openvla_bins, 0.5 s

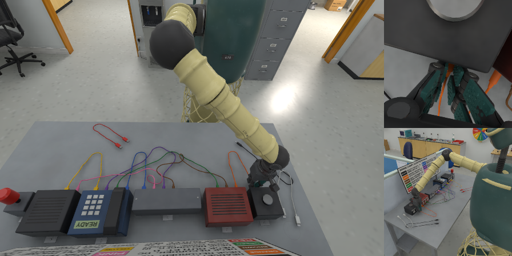R 273 245 769, -6 63 77, -100 0 -7, 11. Base. Camera 1593, 6 -64 -77

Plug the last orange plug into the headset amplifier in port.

128 128 128 129 128 129 53 128 128 128
